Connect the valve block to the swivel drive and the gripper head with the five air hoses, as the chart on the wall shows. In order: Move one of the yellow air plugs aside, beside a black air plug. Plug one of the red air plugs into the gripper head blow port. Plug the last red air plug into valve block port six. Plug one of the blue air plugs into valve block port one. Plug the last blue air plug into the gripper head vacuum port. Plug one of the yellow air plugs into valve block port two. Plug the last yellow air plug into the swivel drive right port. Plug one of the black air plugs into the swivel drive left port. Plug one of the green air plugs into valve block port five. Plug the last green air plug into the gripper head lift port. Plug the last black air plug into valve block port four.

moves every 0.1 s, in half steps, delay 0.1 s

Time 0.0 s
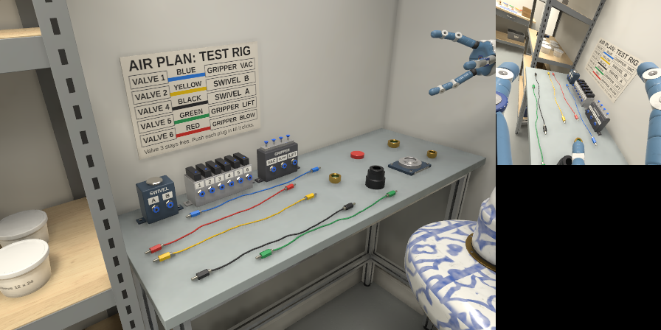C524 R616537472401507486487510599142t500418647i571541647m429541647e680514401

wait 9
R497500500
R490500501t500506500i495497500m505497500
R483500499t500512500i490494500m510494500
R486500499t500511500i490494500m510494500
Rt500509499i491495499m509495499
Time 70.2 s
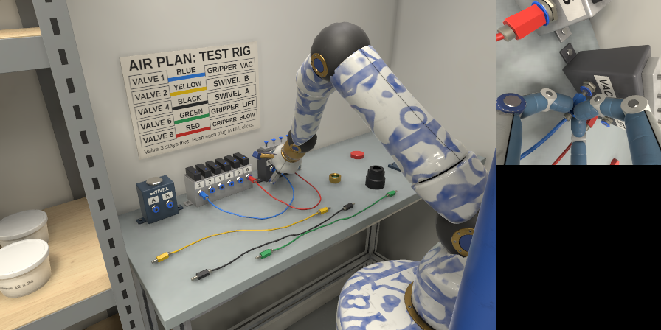C524 R514619503479567571552446566006t500485633i503502627m488507633e534519402

Rm516487485
Rt500512491i497498499m515487486
Rt500509494i498499500m512490490
Rt500503498i499500500m504496497
Rt500499500i501500500m500501500
Ri501501500m499501500
Rt500498500i503501500m498501500
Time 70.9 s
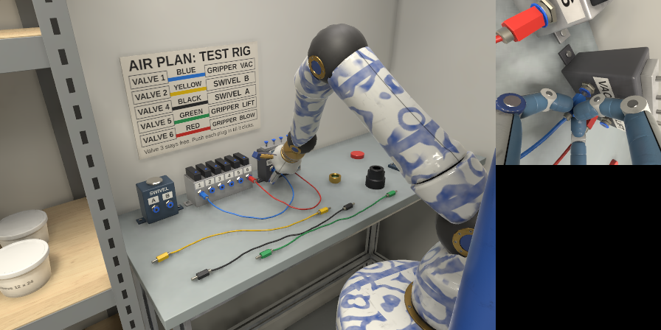C524 R513619504479567571552446566007t500484633i503502627m487507633e534519402

Rt500497500i503502500m498501500
Rt500496500i504502501m497502500
Rt500499500i507505503m498501499
Ri508505504
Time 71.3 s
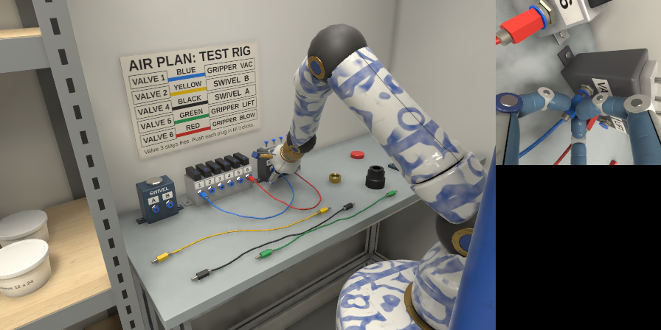C524 R513618504479567571552446566013t500481633i506503627m485509634e534519402

Ri507504504
R502500499i505503503
R503500497501498502500
R503502497503494503500i502501501
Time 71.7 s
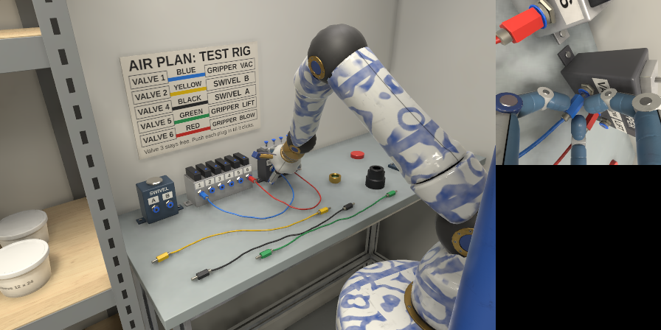C524 R513619504479567571552446566020t500481633i514508631m484510633e534519402

R505504493505488503500e498502501
R507504489508486504500e496504501
R507504489510486505500i500500501e498504504
R506504492508488506500e502504509
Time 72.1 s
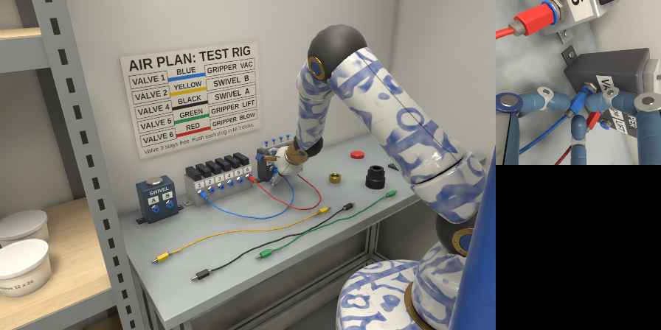C524 R514619502472564572548444568021t500481633i516509632m484510633e534519402

R505504496505492503500e502502506
hold
hold
hold
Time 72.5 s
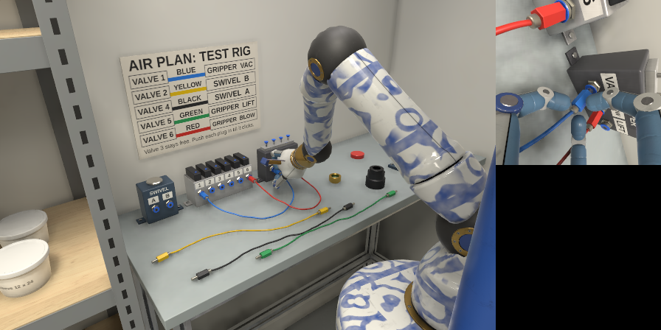C524 R515620501467560573546443568021t500481633i516509633m484510633e534520404

R500498500498500501500t500505500i495497500m504497500
R502498499
Rt500505500m504497500
R500500500
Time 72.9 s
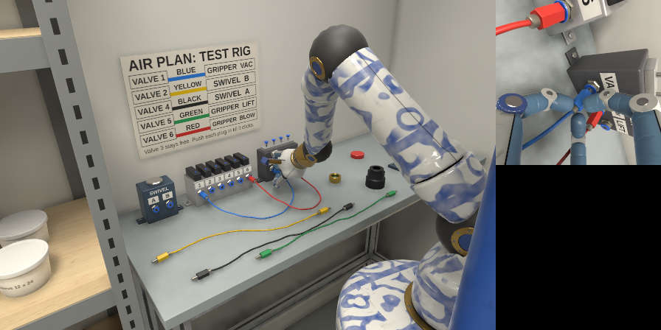C524 R515620501466560572546443568013t500486633i512507633m487507633e535520404

R498498504t500505496i493496495m507496495
R495498507t500511492i485492488m515492488
R492500509
R490500513t500511492i488493491m516491487
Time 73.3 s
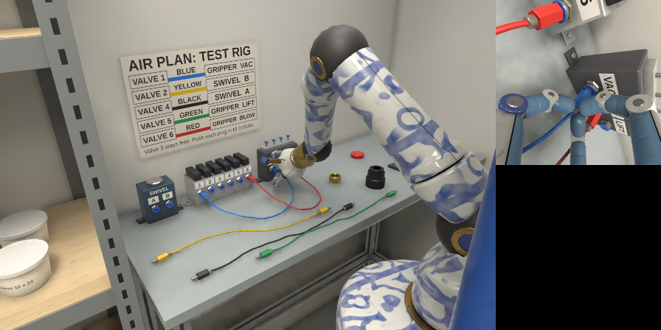C524 R515619502466560572546443568008t500487632i508505630m488506632e535520404

R489500518t500513490i489493492m518490485
R486498520500500500500t500515489i488493493m520490483
R484498519t500517488i485492488m521489481
Rt500517488i487493490m522488480
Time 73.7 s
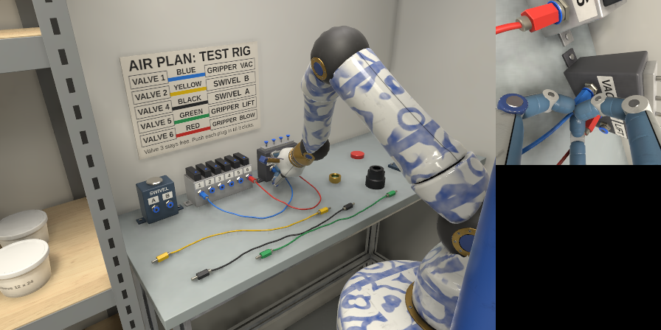C524 R514620503467561572546444569005t500487632i504502626m488506632e535520405

R495498504t500516488m522489481
R502498496i488493491m521489481
R503498495t500515489i490494493m520490482
R502500493t500513489i492495494m518490483
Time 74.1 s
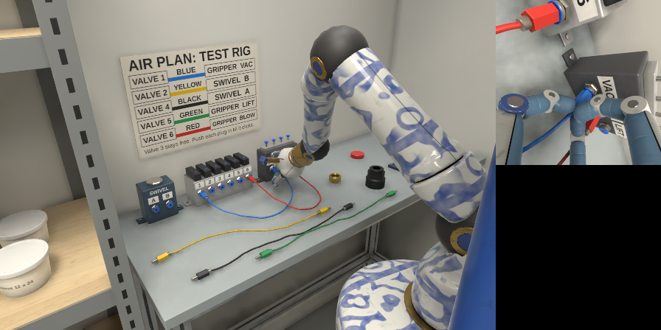C524 R514620503467561572546444569004t500488633i502502625m488506633e535520405

R503498495t500511491i494496497m516491485
R503498495t500509492i496497499m514492487
Rt500509494i499499502m513491490
Rt500508495i501500503m511492491
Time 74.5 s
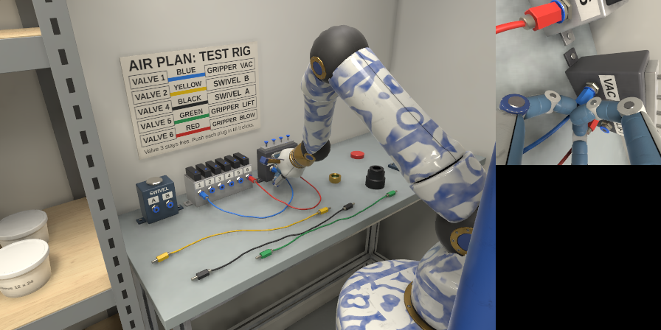C524 R514620502467561572546444569001t500489632i499500623m490508633e535520405

Rt500506496i502500503m510492492
Rt500502498i506503505m505495494
Rt500493501i515508507m496500497
Rt500487501i520511508m490503499
Rt500488501i518510507m489504500
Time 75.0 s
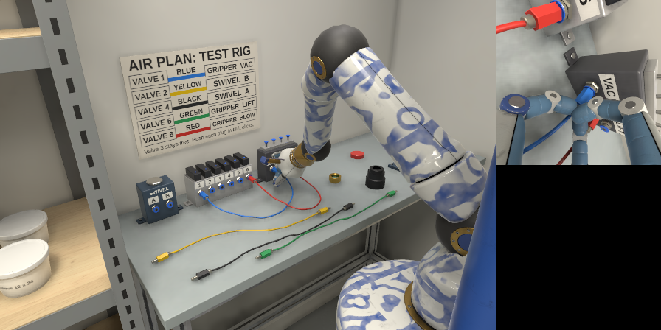C524 R514619502467561572546444569002t500488632i502502626m490508632e535520404

hold
hold
hold
Rm498501501
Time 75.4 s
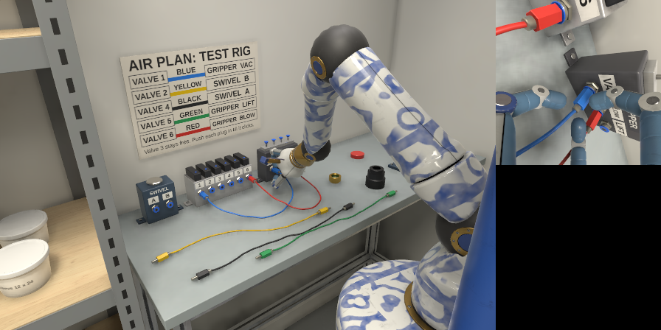C524 R514619502467560572546444569030t500476633i519512632m480512632e535520404

Ri501500500
hold
R502498499
R502494496
R502488490496500498500e507486489
R504480483490502495500
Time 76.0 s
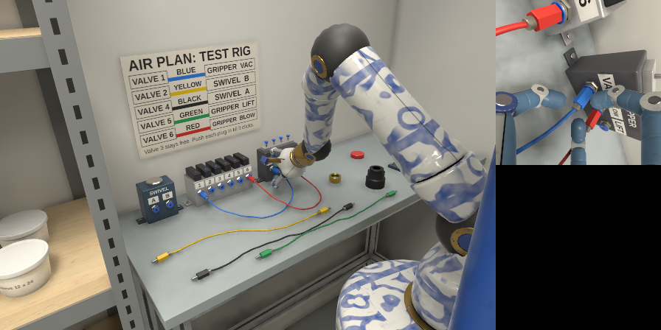C524 R515619501467561572546444569032t500476633i520512633m479512633e535519404

R506470476479504491500
R508462472470506489500m501500500
R509448479474506488500
R509436489485504489500
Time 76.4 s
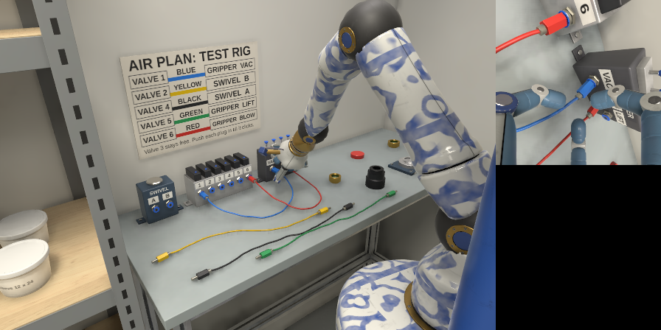C524 R516613496473573563545452575032t500476633i521512633m479512633e546511402

R514442480489502491500
R521454469489500493500
R515476474492500496500
hold
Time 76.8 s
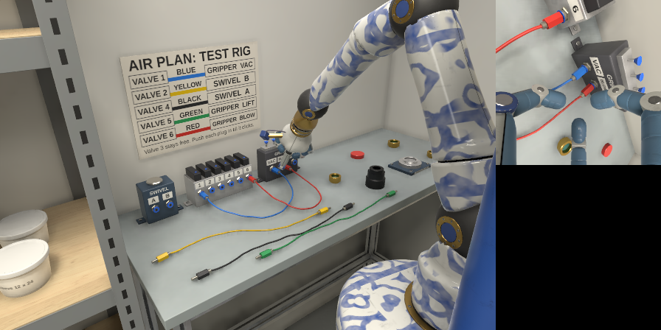C524 R520602491479579558543455578032t500476633i521512633m480512633e566504401

R499500498497500500500
hold
R500500500
hold
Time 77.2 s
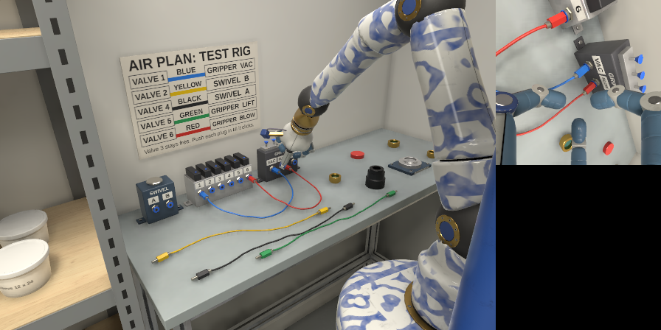C524 R520602491480580556543456579032t500476633i521512633m480512633e568503400

hold
hold
R500500503
hold
R500500500
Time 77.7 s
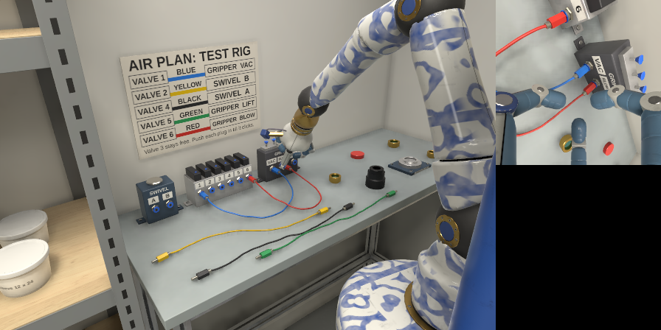C524 R520602491479580556543456579032t500476633i521512633m480512633e568503400

hold
hold
hold
R500504500500502500500
R499510498497506500500
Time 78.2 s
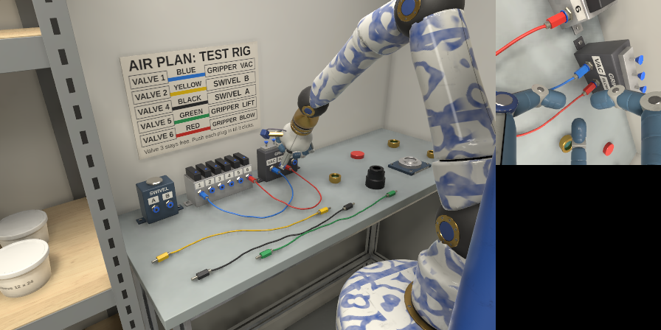C524 R520602491479580556543456579032t500476633i521512633m480512633e568503401

R495516497496510498500
R492522496495514497500
R490526495496518495500
R490526495497524497500
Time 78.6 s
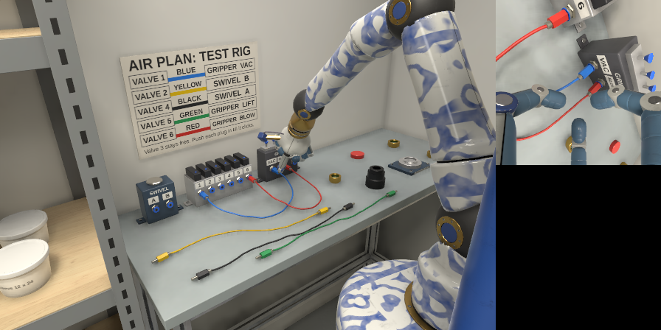C524 R519606491484582555548457577032t500476633i521512633m480512633e564505401

R489524493500528494500
R489520493504530492500
R489516493506532492500e428518483
R498512491509538492500e420522474
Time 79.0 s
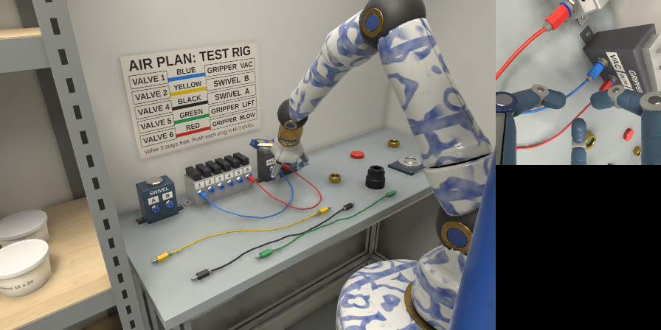C524 R518611489498582557560456567032t500476633i521512633m480512633e553508401

R517514483511546491500e415526465
R541514471511556488500e410530456
R562510455510566487500e411532447
R575504437507574489500e414536439
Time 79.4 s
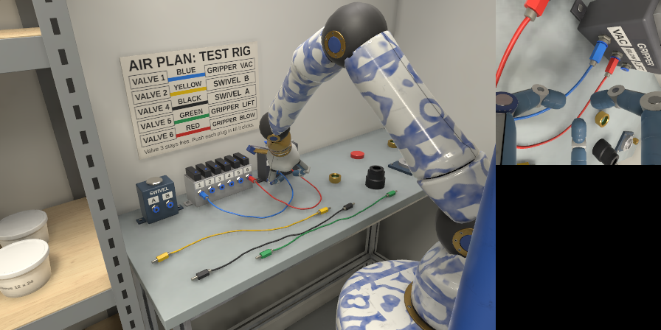C524 R522614486521578559575449542032t500476633i521512633m480512633e536512394

R570494425508574494500e422538433
R553482421510572499500e429538426
R529474423512566505500e438536424
R506470427513558512500e448534423
